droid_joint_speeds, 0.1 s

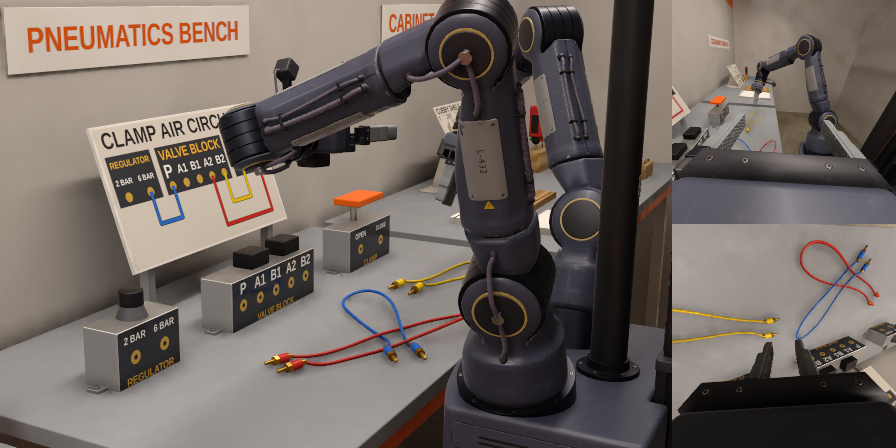R joints -3 19 -53 88 26 77 -54, 406 -425 197, 18 39 -90, -2 92 40, 31. L joints 9 3 -4 109 60 100 68, 327 119 400, -15 -99 -7, -99 15 5, 110. Torso joints 526. Base. Camera -310 1336 587, 47 -85 -23, -88 -48 0

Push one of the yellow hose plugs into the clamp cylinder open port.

[0.14, 0.18, 0.20, -0.10, -0.06, -0.08, -0.66, 0.72, 0.00, 0.00, 0.00, 0.00, 0.00, 0.00, 0.00, 0.00, 0.000, 0.000, 0.000, 0.00]
